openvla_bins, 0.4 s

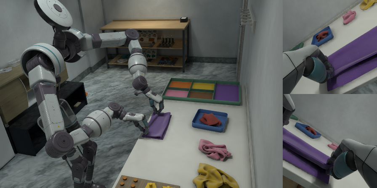R 27 241 1688, 49 83 28, 82 -33 -46, 0, tips 20 49 153, 31 64 155, 5 61 154. L 116 132 1894, 11 89 44, -95 -3 30, 0, tips 24 -58 151, 30 -68 153, 6 -61 154. Base. Camera 1024, -7 -89 -45

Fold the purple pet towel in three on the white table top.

127 129 129 129 125 135 0 128 128 128 128 128 128 128 128 128 125 128 129 128 128 128 0 128 128 128 128 128 128 128 128 128 128 128 128
